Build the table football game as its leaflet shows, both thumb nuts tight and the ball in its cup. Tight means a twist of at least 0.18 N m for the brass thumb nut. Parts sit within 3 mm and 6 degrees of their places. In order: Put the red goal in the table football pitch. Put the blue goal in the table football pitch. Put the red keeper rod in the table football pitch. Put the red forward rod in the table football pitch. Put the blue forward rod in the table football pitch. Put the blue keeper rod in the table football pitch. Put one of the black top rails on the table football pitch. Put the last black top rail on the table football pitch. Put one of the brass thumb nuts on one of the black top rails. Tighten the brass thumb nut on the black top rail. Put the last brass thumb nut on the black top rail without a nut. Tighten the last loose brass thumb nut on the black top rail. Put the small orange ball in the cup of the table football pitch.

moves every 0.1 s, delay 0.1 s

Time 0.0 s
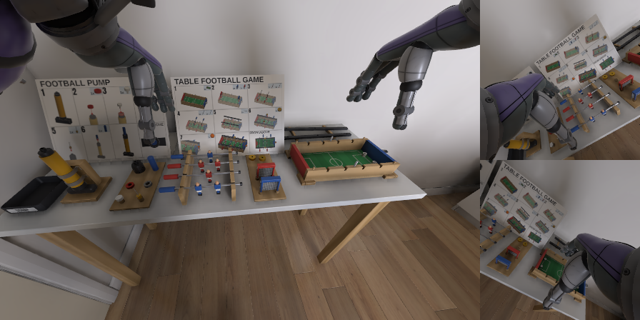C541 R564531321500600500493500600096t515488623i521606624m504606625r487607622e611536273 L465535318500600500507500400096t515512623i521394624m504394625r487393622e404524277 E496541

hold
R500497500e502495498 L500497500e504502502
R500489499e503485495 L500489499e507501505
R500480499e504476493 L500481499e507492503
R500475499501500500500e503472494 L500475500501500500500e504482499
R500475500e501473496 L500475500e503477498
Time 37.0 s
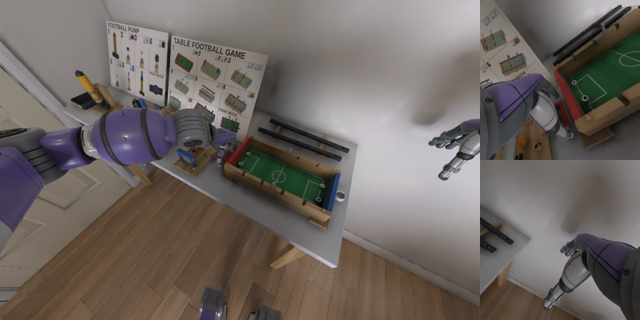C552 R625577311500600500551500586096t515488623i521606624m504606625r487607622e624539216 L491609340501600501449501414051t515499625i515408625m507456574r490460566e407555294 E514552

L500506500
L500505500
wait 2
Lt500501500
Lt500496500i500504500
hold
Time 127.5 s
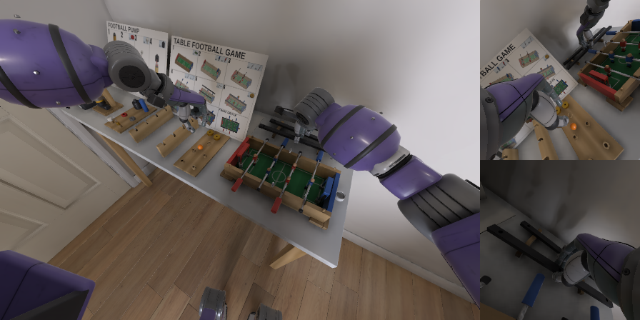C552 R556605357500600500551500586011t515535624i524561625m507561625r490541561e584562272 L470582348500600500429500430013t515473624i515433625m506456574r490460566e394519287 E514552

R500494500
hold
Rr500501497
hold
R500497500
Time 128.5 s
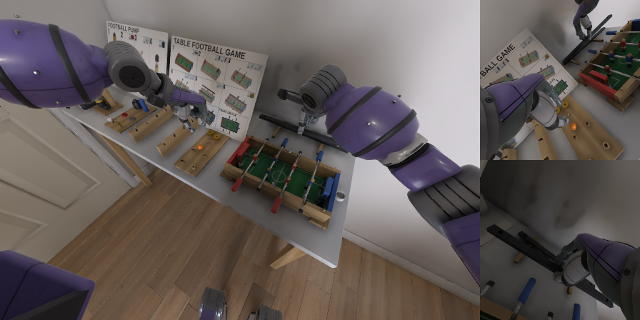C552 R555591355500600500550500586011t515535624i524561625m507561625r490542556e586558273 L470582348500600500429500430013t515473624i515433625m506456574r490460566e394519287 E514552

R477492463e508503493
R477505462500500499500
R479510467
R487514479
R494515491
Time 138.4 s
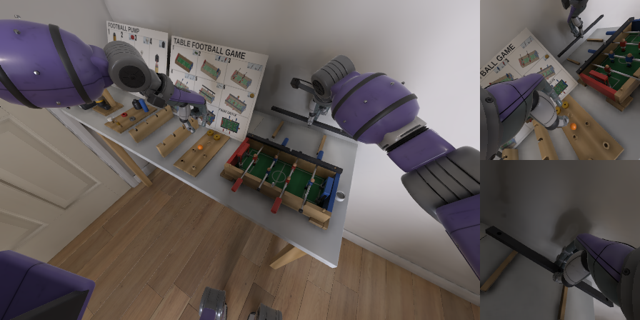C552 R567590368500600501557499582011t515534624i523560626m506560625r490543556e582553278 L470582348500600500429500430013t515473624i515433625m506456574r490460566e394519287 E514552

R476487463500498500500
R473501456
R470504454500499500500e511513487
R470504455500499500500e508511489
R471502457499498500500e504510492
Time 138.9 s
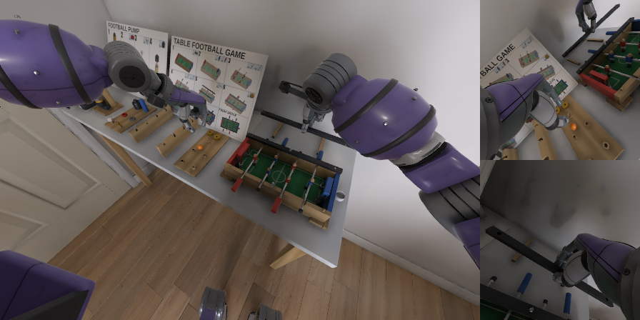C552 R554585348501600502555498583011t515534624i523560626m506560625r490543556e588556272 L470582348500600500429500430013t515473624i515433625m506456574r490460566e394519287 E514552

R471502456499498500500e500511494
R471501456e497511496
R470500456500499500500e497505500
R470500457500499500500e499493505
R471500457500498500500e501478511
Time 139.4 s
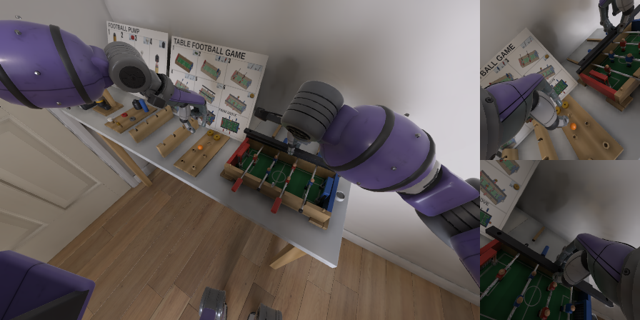C552 R539586325501600504553496585011t515534624i523560626m506560625r490543556e589561269 L470582348500600500429500430013t515473624i515433625m506456574r490460566e394519287 E514552

R472501458e500466516
R475506461499499500500e494466517
R478511468499499500500e491474515
R486515481e492483510
R494515492e496489505
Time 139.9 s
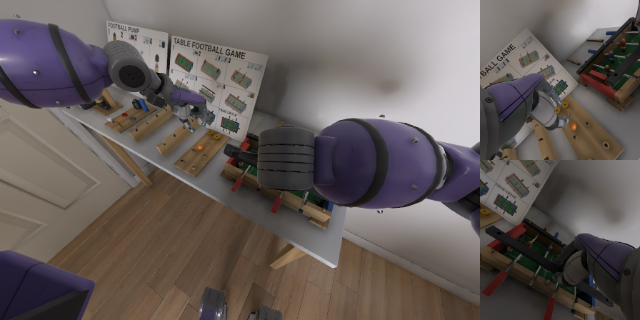C552 R526588306501600505551495586011t515534624i523560626m506560625r490543556e588547276 L470582348500600500429500430013t515473624i515433625m506456574r490460566e394519287 E514552

R499509499e498493502 L500500500
hold
hold
hold
R500501499
R500502498501500500500e499497501
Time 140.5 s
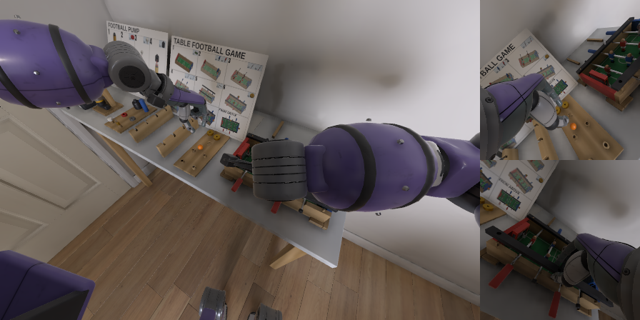C552 R525592306501600504551496586011t515534624i523560626m506560625r490543556e587544277 L470582348500600500429500430013t515473624i515433625m506456574r490460566e394519287 E514552

R500504498e498493502
R500505499e498492502
R500506500e499495501
R500505500e499496501
R500504500e498494502
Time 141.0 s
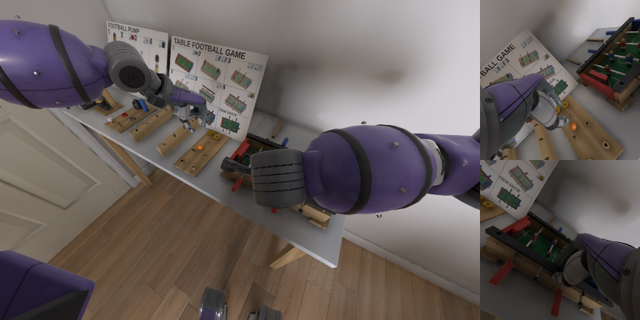C552 R525594305501600505551495586011t515534624i523560626m506560625r490543556e586542278 L470582348500600500429500430013t515473624i515433625m506456574r490460566e394519287 E514552

R500505499e498493502
R499505499e498493502
R499504500e498493502
R500503501t501516495e498493502
R500502500e498493502
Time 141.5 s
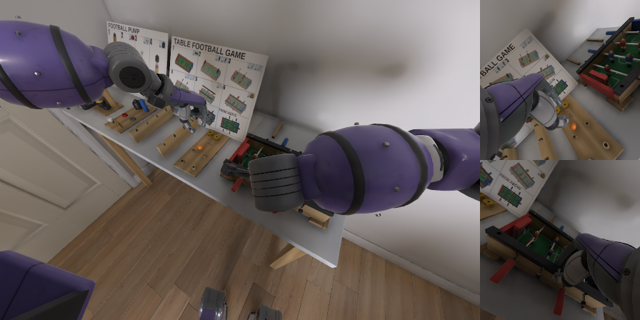C552 R525597305501600505551495586011t515534624i523560626m506560625r490543556e586539279 L470583348500600500429500430013t515473624i515433625m506456574r490460566e394519287 E514552

R500502499e499493502
R500502499e498492502
Re498491502
R500501499
R500502499e497493502
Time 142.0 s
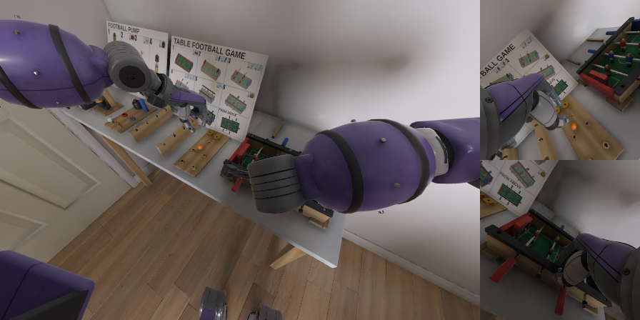C552 R525598305501600505551495586011t514534624i523560626m506560625r490543556e585535280 L470582348500600500429500430013t515473624i515433625m506456574r490460566e394519287 E514552

R500502500e499496501
R500503500
R500502500
R500502499
hold
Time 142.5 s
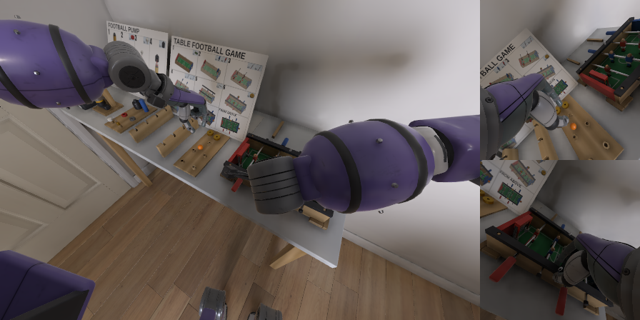C552 R525599305501600505551496586011t515534624i523560626m506560625r490543556e584534280 L469582348500600500429500430013t515473624i515433625m506456574r490460566e394519287 E514552

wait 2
Lt500501501i500498501m500500501
Lt500509502i500489503m499499512
Lt500523502i501476502m498487534
Lt500533499i504469499m499457547
Lt500530497i508475497m499443538
Li507484497m502456517
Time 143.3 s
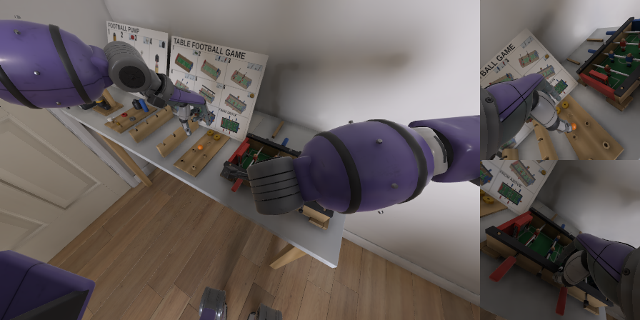C552 R525599305501600505551495586011t515534624i523560626m506560625r490543556e584534280 L470582348500600500429500430051t515493627i516410628m505444608r490460566e394519287 E514552

Lm502474502
Lt500503499m501489499
hold
hold
Rt501508497i500495498m500496498 Lm500499500
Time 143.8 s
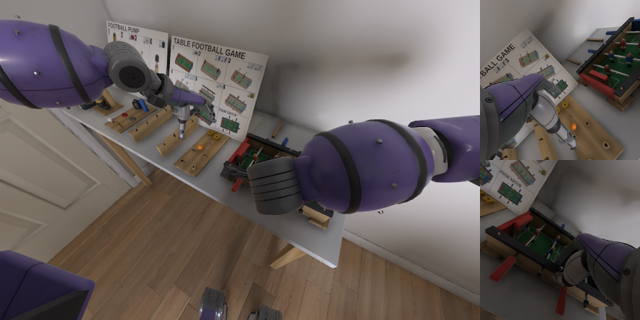C552 R525599305501600505551495586011t515534624i523560626m506560625r490543556e584534280 L470582348500600500429500430096t515512623i523396625m506394625r490460566e394519287 E514552

Rt501500500i500499500m500499500
Rt500499500i500501500m500501500
Rt500498500i499502500m500501500
R500501500t500498500i499502500m500502500
Rt500497500i500502500m500503500
Rt500492500i500508499m500509499r500499504
Rt500491500i500509499r500498506
Ri500507500m500506500r500498508
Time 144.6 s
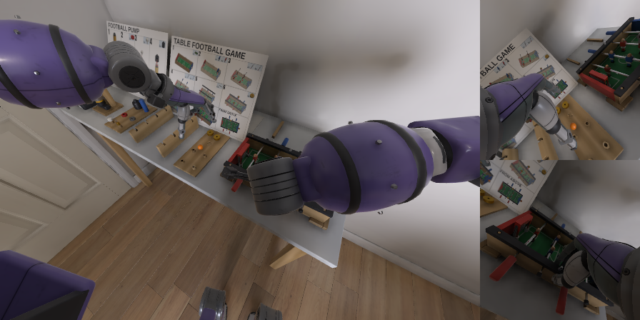C552 R525599305501600505551496586021t515529624i523565626m506566626r490542556e584534280 L470582348500600500429500430096t515512623i523396625m506394625r490460566e394519287 E514552

hold
Rr500499504
Rr500500502
R499493500 L501501503500498500500t500496501i501501500
R499480500r500500501e499485501 L502502507500494500500t500491503i500502501m500503501r500500499
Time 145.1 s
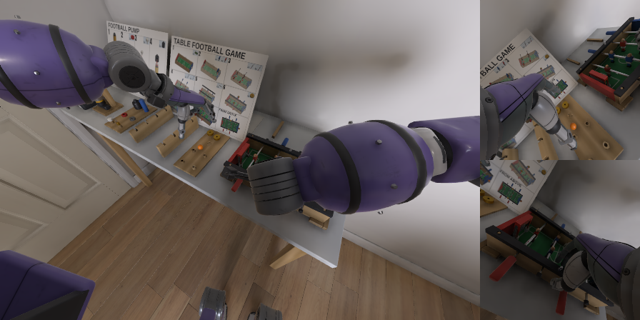C552 R525599305501600505551496586034t515522624i523572626m506572626r490540565e584534280 L470582348500600500429500430096t515512623i523396625m506394625r490460566e394519287 E514552

R507471501e508473496 L505504512500491500500t500494501m500502500r500500501
R522469503e522472486 L507506515500488500500t500493501i500501500m500507500r500500501
R537476504e535480475 L510506517500486500500t500491500i500507500m500511500r500500501
R548488504499500500500e545489465 L511507517500485500500t500490500i500510500m500511500
R553493504e546492458 L512505518501484500500t500490499i500509499m500512499r500500499
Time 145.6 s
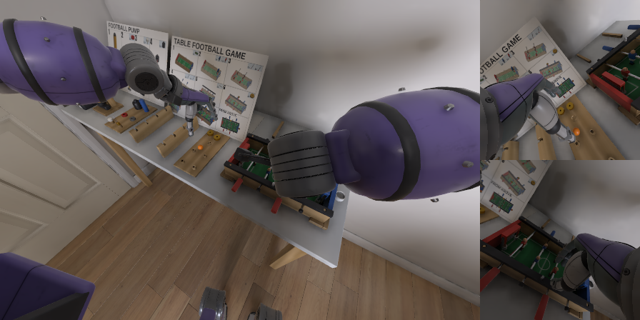C552 R533587306501600505551495586034t515522624i523572626m506572626r490540566e593524275 L472585354500600499442499419085t515502625i523402626m506401626r490460567e399518292 E514552

R554494504499500500500e545494453 L511506518501484500500t500490499i501509499m500511499
R553493503e539496451 L510510517500485500500t500489500i501510500m500512500e519499515
R556493503499500500500e534497447 L510515517500485500500t500488500i500512500m500512500
R556494503 L509521514501488500500t500490500i500512500m500512500
R554495504499500500500 L506529509501493500500t500500499i500501500m500501500
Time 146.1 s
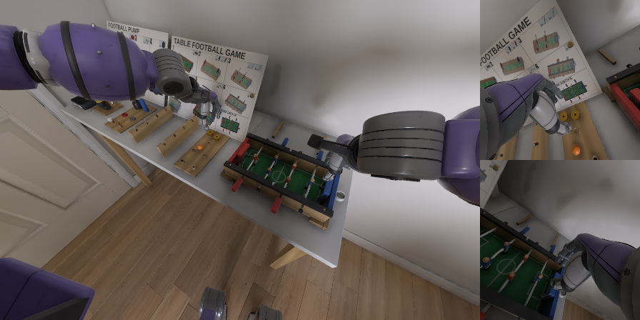C552 R561583307501600503551497586034t515522624i523572626m506572626r490540566e614521250 L478589364500600499467499406051t515485624i524418626m506419625r490460566e410518301 E514552

R552495504 L503528504500497500500t500495499i500503499m500503499r500500499
R552495503 L501522501t500499500i500504500m500503500r500500501
R553495503500500500500 L499513500i500505500
R553495504e507502469 Lt500501500i500500501m500499500r500500501
R552495505499500500500e505501474 Lt500493499i500503499m500502499r500500498
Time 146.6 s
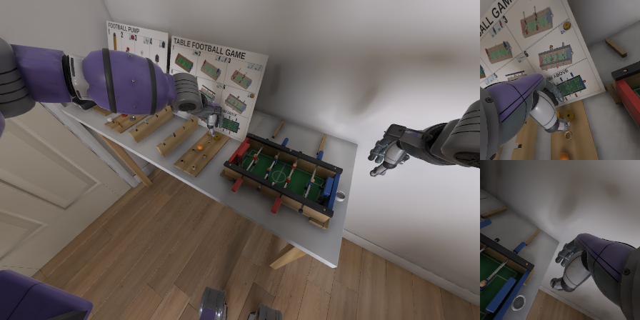C552 R589580309500600502551498586034t515522624i523572626m506572626r490540566e623523227 L480601366500600499473499404038t515479624i524427625m506427625r490460566e414524304 E514552

R553496504e504502478 Lt500499501i500501500m500501501r500500499
R552497503e503504482 Lt500498500i500503499m500502500
R549496503500500500500e501503487 Lt500493499i499505500m500504500r500500498
R540497503e501502493 Lt500501500i500500501m501500500r500500501
R528498503e501500497 Li500498501
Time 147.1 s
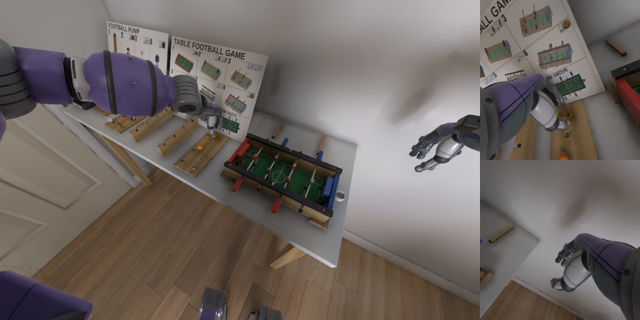C552 R616578311500600500550500586034t515522624i523572626m506572626r490540566e625525216 L479602366500600500473500404032t515476624i524430625m506429625r490460565e414524304 E514552

R517499502e500500499
Re500500500 Lm500499500
hold
hold
R500501500499500500500 L501509499
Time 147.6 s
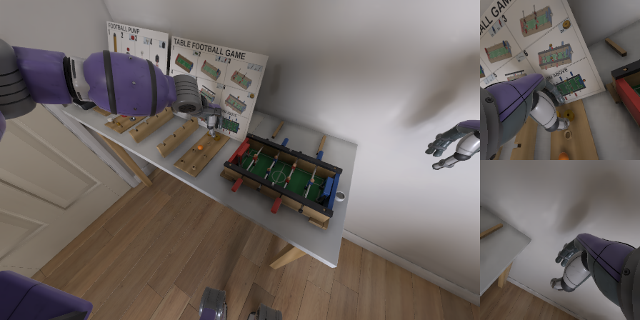C552 R624578312500600500550500586034t515522624i523572626m506572626r490540566e625525215 L479602366500600500473500404035t515478624i524428626m507428625r490460566e414524304 E514552

L501518498
L500521498500499500500e503508502
L500516499e505504503
L500510500e503504502
hold
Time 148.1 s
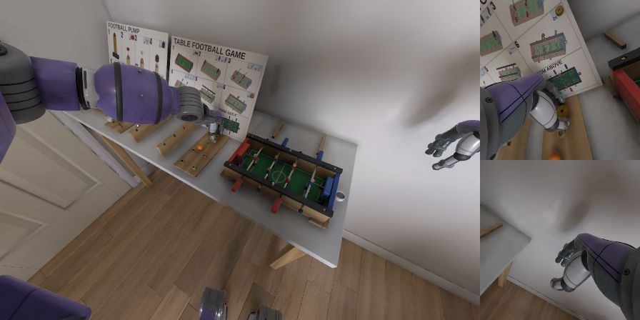C552 R624578311500600500550500586034t515522624i523572626m506572626r490540566e625525216 L480609365500600500474500403035t515478624i524428626m507428625r490460566e416527305 E514552

hold
Lt500497500i500504499m500502500
Lt500495500i500507499m500505500
Li500506500
Lt500496500i500504500m500505500
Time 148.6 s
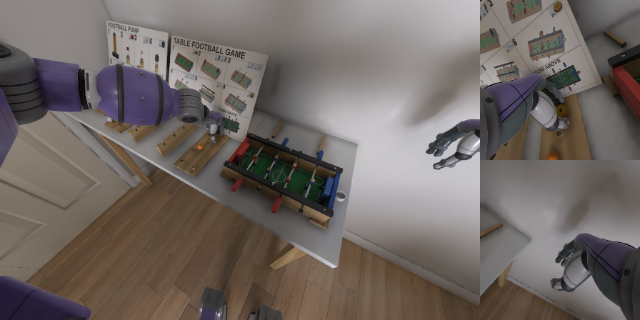C552 R624577311500600500550500586034t515522624i523572626m506572626r490540566e625525216 L480609365500600500474500403030t515476624i524431625m507430625r490460566e416527305 E514552

Lt500496500i500504500m500505500
Lt500496500i500505500
Lt500496500i500505500m500505500
Lt500499500i499500500m500501500
L500500500t500495498i499501499m500502499r500500499
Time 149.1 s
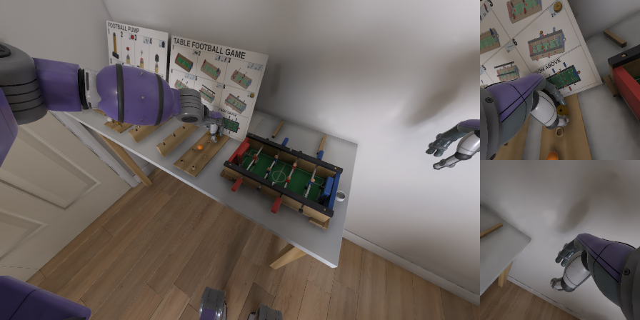C552 R624577311500600500550500586034t515522624i523572626m506572626r490540566e625525216 L480609365500600500474500403021t515472625i524437626m507436625r490460566e416527305 E514552

L500497500t501490497i499503498m499503498r500500497
L499494500t501488497i500505499m499505498
L500491501i500505499r500500497
L500490501r500500497
L500489500i499506498m500506498
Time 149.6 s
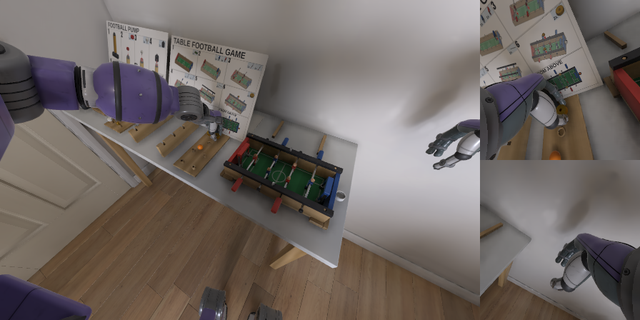C552 R624577311500600500550500586034t515522624i523572626m506572626r490540566e625525216 L480607365500600500474500403019t516470624i524437625m506436625r490460563e415526305 E514552

L500490499r500500497
L500494499r500500497
hold
L500499500t500490497r500499497
hold
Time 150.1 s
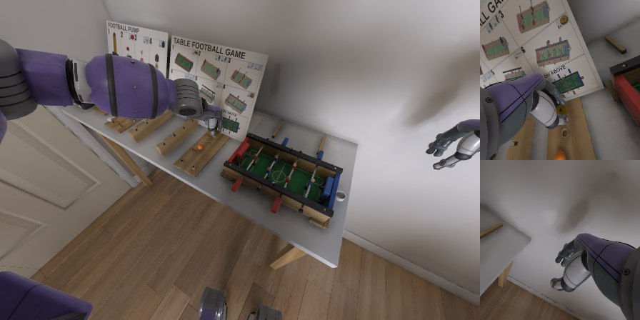C552 R624577311500600500550500586034t515522624i523572626m506572626r490540566e625525216 L479603365500600500474500403018t515470624i524438625m506436625r490460559e414525304 E514552

hold
Lr500499499
L500493500
L500480500
L504466498500499500500e497482497
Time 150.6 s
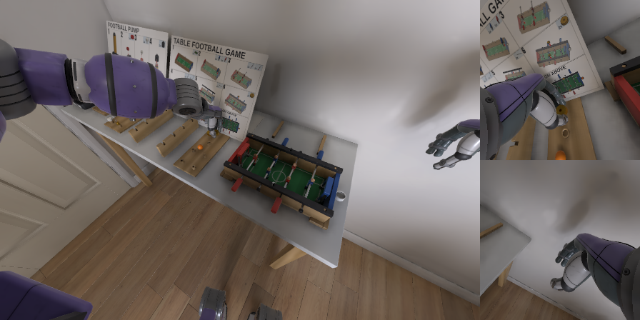C552 R624577311500600500550500586034t515522624i523572626m506572626r490540566e625525216 L479602365500600500474500403018t515471624i524438625m506436625r490458556e414524304 E514552

L509455496500497500500e500477497
L521461492500493500500e511478503
L535478486500487501500
R500500500 L545493482500483501500
L548499480500482500500
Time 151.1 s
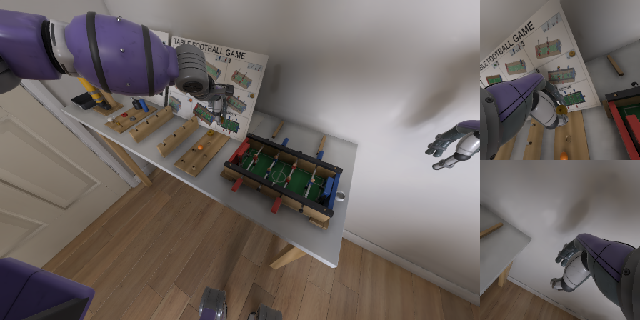C552 R624578311500600500550500586034t515522624i523572626m506572626r490540566e625525216 L488585362500600500484500401018t515471624i524438625m506436625r490458556e418515305 E514552

L546502478500482500500e551495516
L547502476500481500500
L548502478500482500500
L550502480500482500500
L551501482500482501500e565505501
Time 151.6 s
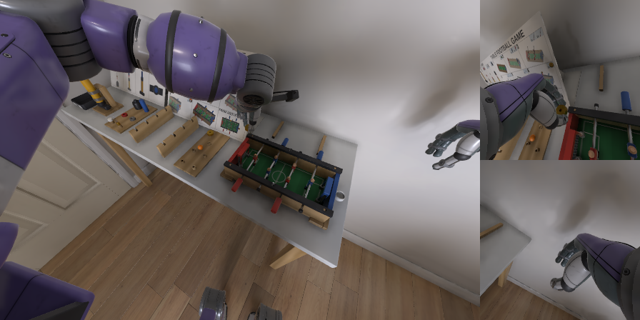C552 R624578312500600500550500586034t515522624i523572626m506572626r490540566e625525216 L512586350500600500518500402018t515471624i524438625m506436625r490458556e445515313 E514552

L551501480500482501500e566504495
L550502480501483500500
L544504482501485500500
L533508485500489500500e539521490
L519511490500494500500e522522494
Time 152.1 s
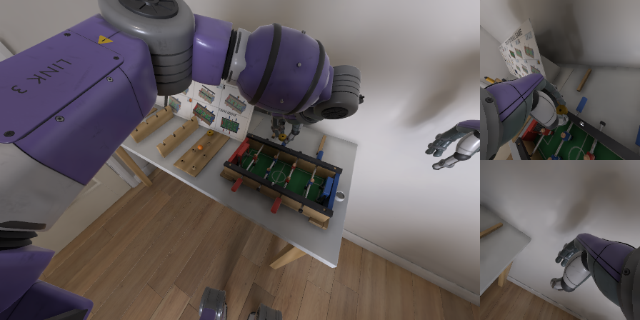C552 R624578312500600500550500586034t515522624i523572626m506572626r490540566e625525216 L538587340499600501548501412018t515470624i524438625m506436625r490458556e478519310 E514552

L508511496e508518498
hold
hold
hold
hold
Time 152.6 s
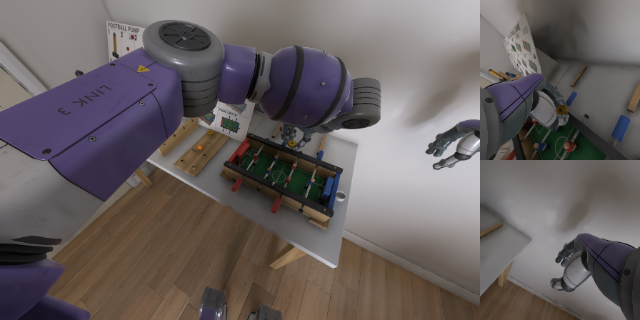C552 R624577311500600500550500586034t515522624i523572626m506572626r490540566e625525216 L543590338499600501552501415018t515470624i524438625m506436625r490458556e484526308 E514552

L500501499
L502503498501499500500e503506499
L502504498e503509499
L501505500e501511500
L500505500e498511501
L500505500e499510500
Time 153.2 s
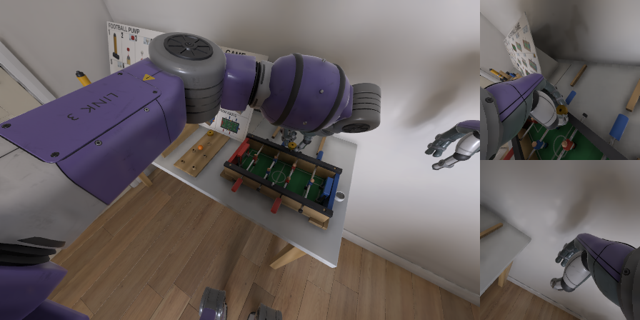C552 R624578312500600500550500586034t515522624i523572626m506572626r490540566e625525216 L544592337499600501553502415018t515470624i524438625m506436625r490458556e484529308 E514552

L500505500e500509500
L500506500e500509500
L500505500e500508500
L500502500
R500501500 L500500500
